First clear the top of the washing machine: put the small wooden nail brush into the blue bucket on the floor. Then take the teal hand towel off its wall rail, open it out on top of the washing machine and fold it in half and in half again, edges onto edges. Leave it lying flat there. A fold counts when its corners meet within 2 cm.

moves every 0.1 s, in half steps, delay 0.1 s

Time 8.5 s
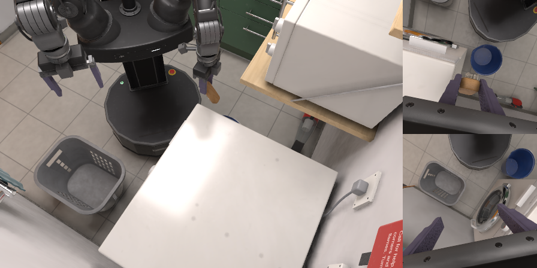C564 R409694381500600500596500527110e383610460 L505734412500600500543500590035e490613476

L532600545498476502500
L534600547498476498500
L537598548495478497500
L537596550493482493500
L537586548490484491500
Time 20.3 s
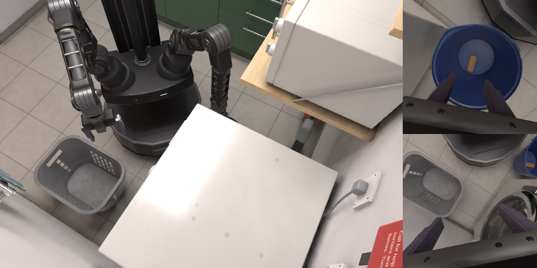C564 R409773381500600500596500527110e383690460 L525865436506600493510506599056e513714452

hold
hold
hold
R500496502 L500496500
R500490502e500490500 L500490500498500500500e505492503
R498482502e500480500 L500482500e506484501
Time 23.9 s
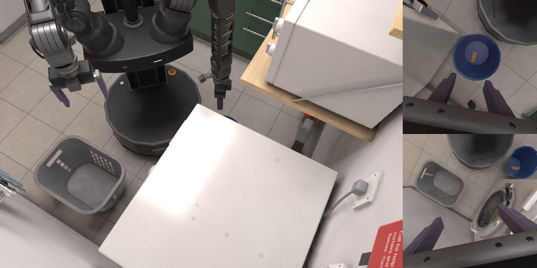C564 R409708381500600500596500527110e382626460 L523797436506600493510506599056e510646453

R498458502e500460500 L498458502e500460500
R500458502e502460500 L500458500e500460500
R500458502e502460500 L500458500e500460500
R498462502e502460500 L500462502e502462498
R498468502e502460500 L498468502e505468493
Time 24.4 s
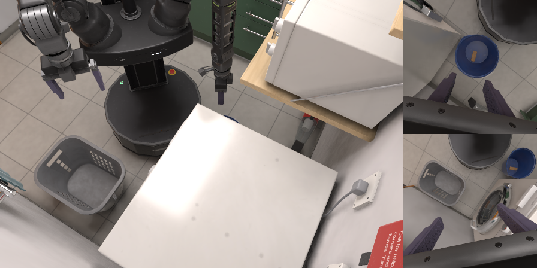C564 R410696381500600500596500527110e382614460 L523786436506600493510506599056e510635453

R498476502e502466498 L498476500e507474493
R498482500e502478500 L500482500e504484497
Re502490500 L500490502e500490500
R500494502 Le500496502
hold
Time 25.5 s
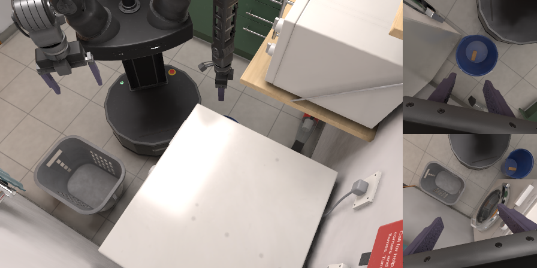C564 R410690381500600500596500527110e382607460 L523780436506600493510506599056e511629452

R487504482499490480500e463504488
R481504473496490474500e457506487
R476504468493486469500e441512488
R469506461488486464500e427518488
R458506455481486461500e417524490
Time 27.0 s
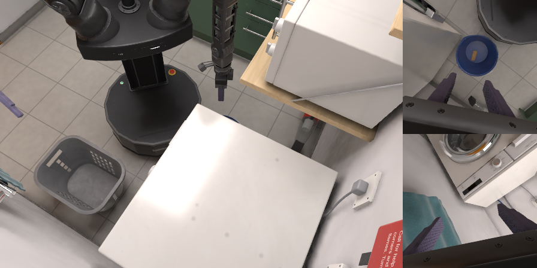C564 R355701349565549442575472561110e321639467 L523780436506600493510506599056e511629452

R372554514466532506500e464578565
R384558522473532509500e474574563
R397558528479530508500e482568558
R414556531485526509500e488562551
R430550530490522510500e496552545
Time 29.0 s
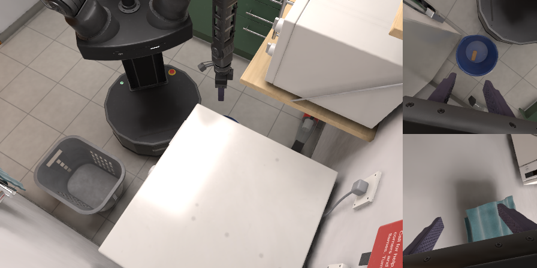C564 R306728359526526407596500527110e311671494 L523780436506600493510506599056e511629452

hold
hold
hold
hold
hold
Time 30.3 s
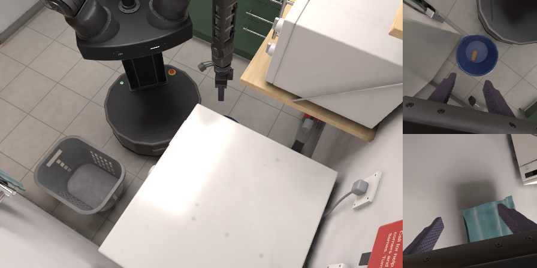C564 R306728359526526407596500527110e311671494 L523780436506600493510506599056e511629452

R505500483500500502460
R506500479
R505502473502502500460
R507504472502502500460
R508504476500500500460
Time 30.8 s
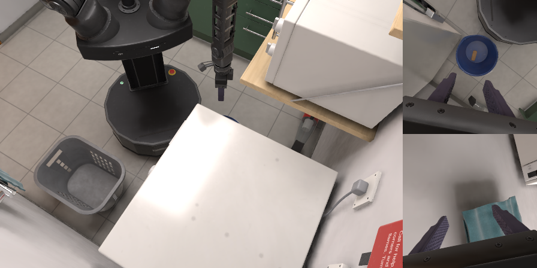C564 R307729353526527407596500527084e310673490 L523780436506600493510506599056e511629452

R507504481500500500460
R506502487500500500460
R505500491
hold
hold
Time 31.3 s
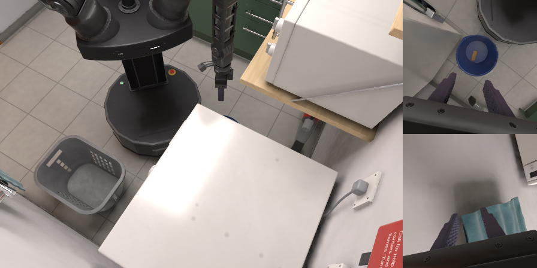C564 R309730348526526407596500527039e309675485 L523780436506600493510506599056e511629452

R500498502500500500465
hold
hold
hold
hold
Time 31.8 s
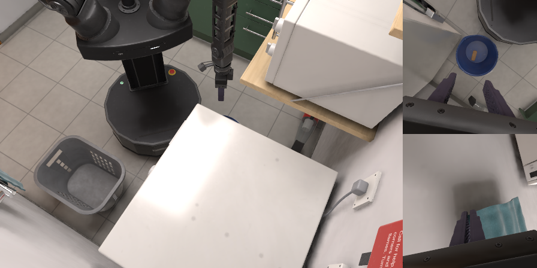C564 R308730348526527407596500527003e309675485 L523780436506600493510506599056e511629452

hold
hold
hold
hold
hold
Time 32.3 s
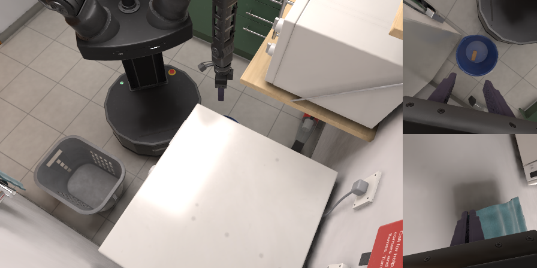C564 R308730348526527407596500527003e309675485 L523780436506600493510506599056e511629452

hold
hold
R506490511 L498492498
R514480522 L493482493
R523468537 L489470486502498502500
R529458552498500500500 L486460480
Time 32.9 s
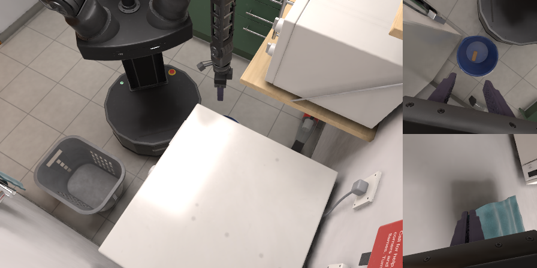C564 R310727351526527407596500527003e309673488 L522777435506600493510506599056e509627453

R533448563 L481450475502500500500
R534438569500502498500e540440566 L477444473504498501500e427466515
R523426563501506496500 L477440470
R509418551501508492500 L478440467
R494408538498514488500 L478440469502496500500
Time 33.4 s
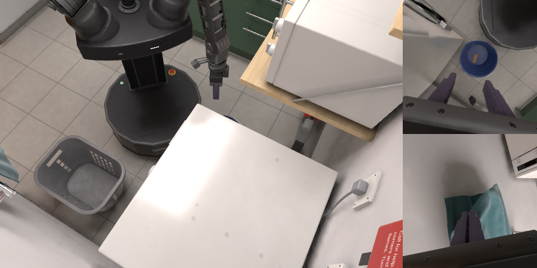C564 R317711368522527406597498522003e319659505 L516762427505600496508504600056e493618458

R484398525498520486500 L478440469502494500500
R482392515497520482500 L478440467498490498500
R487386508495520481500 L480442465493486495500
R494382501493520481500 L480442465491484493500
R503382495490516479500e550456510 L480440465491482493500
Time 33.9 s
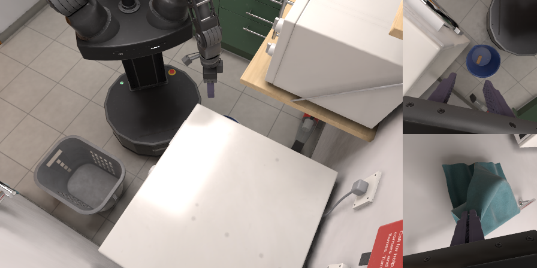C564 R314682373508524403598483504003e335642514 L509745417507599493499507600056e479612467

R513382492490514477500e547462504 L482440465491482493500
R520382486488512478500e541470505 L482440465489482496500
R528384483486510480500 L482442465489480496500
R535386482486508478500 L484446464489480496500
R541388479486506476500 L484452466487480498500
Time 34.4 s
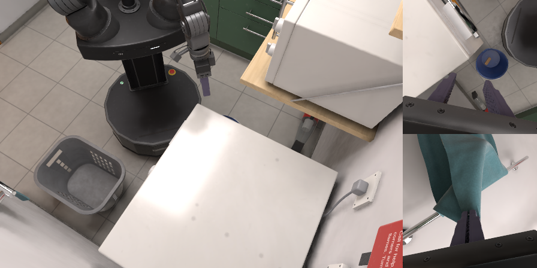C564 R319651369500514401593464495003e349631515 L503729408514598485482517597056e466610477

R547392476486504478500 L486462468486478500500
R554396472488502478500 L491474469483476505500
R558400470488500476500 L493484471481476509500
R564404469487498474500 L494490475480476514500
R566406468487498474500 L494492475478474514497
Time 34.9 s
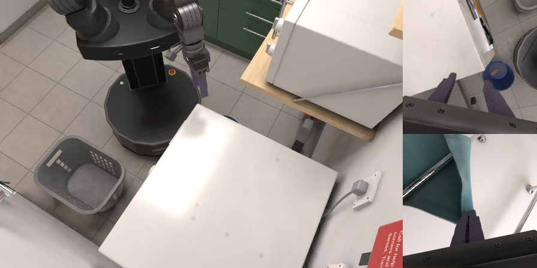C564 R333623361500504400582443498003e356624511 L500720399514595473460530586056e460610482

R571410465487496474500 L494492475478474512500
R573414463487494474500 L494492475480476512500
R575420463489492473500 L494492475480476514496
R579422462489492471500 L494490475478474514500
R583426461491490471500 L496490474478474514500
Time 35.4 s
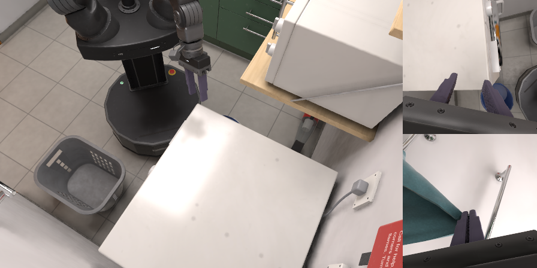C564 R353600350504494400564423508003e358618502 L498718391511590457436539566052e462609484

R584430459493488471500e472492446 L494490475478474512500
R586432457493488469500e454500435 L496492474478474512500
R588436456495486468500e465496429 L494492475480476514500
R588440456496486466500 L496490474480476514500
R594444455496484464500 L496490474478476512497
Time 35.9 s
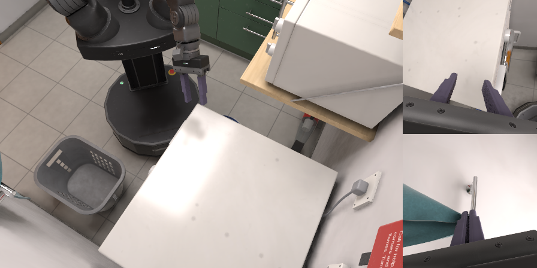C564 R377583337513486402536409518003e351615486 L496716384513581443417540539052e465608485

R596448455498482464500 L496490476478474514500
R596454455500482464500 L494492477478472514500
R596460455502480463500 L492496477478472516500
R595464453503480461500 L492500477476470516500
R599468452505478459500 L490502475475468519500
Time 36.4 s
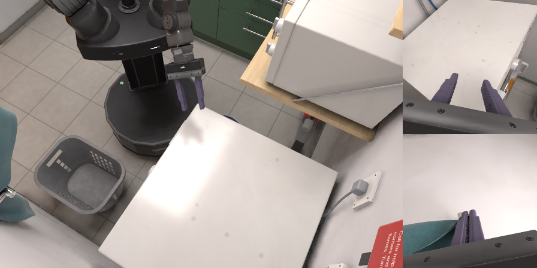C564 R403572323523481405498402519003e357611465 L494715376519570431406533507049e473607484

R602474454507476458500 L487504474473466521500
R603480460511476458500 L485506474473466523500
R604482470513476457500 L484508476475466522500
R609486485515476457500 L486506480477470520500
R609494496517476457500 L489506486480474516500
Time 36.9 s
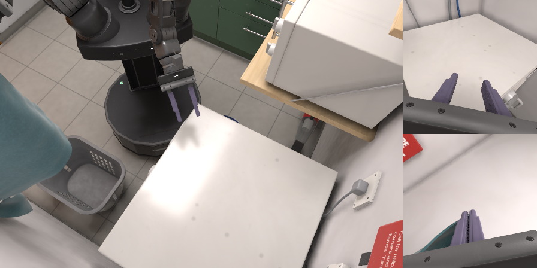C564 R433567311536479409456410503003e372611446 L490717369531557424405511470049e475610473

R613500507519476458500 L492504491486482511500
R612506513521476458500 L495502493491488508500
R611510518523476457500
R609514520525476459500
R605518522527478459500
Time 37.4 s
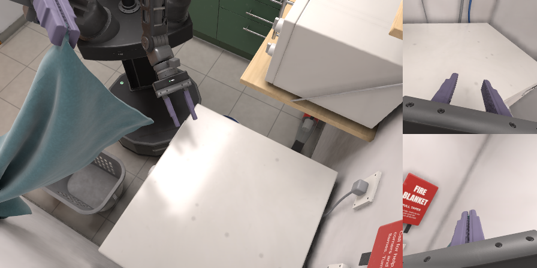C564 R464569313548481414426438473003e385614436 L489718366536553423410500457049e470613467

R599520522527478459500
R595522524530478460500
R589526523532480462500
R577524521529482467500
R564520517524484472500
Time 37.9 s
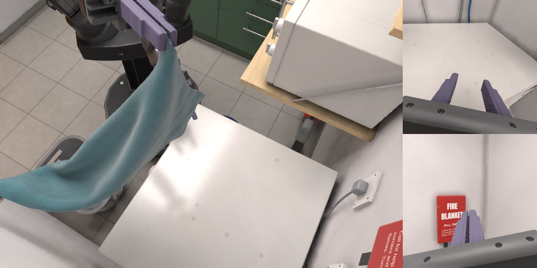C564 R491576318558485420419481445003e397618431 L489718366536553423410500457049e470613468

R545514515517488481500
R526508512512492488500
R512504508
R503498504502500498500
R498498502500500498500
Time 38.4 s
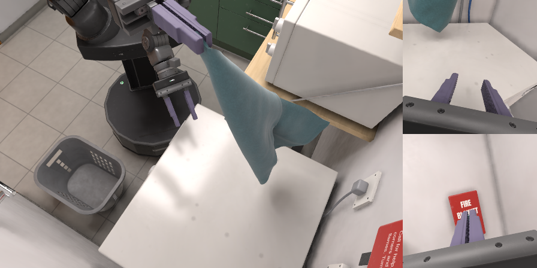C564 R500580321562487423422499437003e402621429 L489718366536553423410500457049e470613468

hold
hold
hold
hold
R497498505
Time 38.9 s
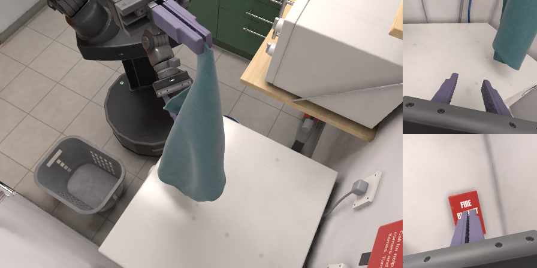C564 R500580321562486423422500437003e402621429 L489718366536553423410500457049e470613468

hold
R497498505
hold
hold
hold
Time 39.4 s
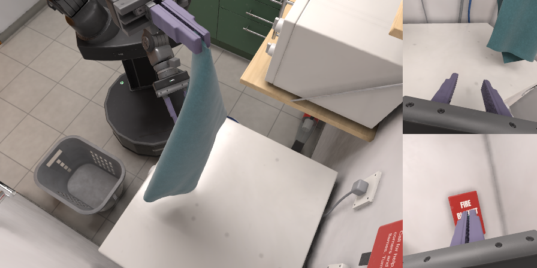C564 R499580321562486423422500437003e402620429 L489718366536553423410500457049e470613468

hold
hold
hold
hold
hold
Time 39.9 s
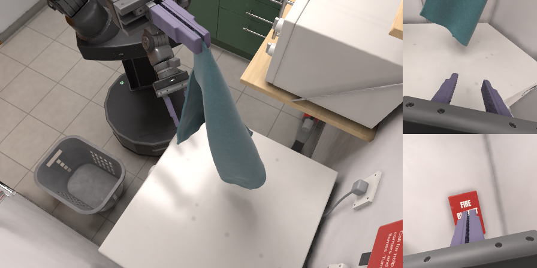C564 R499580321562486423422500437003e402621429 L489718366536553423410500457049e470613468

hold
hold
hold
hold
hold
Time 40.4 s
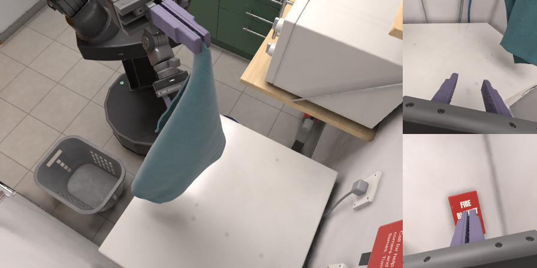C564 R499580321562486423422500437003e402621429 L489718366536553423410500457049e470613468

hold
hold
hold
hold
hold
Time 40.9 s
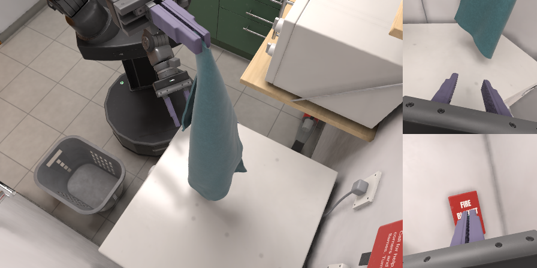C564 R499580321562486423422500437003e402621429 L489718366536553423410500457049e470613468

hold
hold
hold
hold
hold
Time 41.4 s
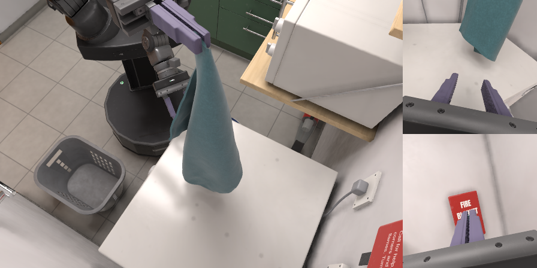C564 R499580321562486423422500437003e402621429 L489718366536553423410500457049e470613468

hold
hold
hold
hold
hold
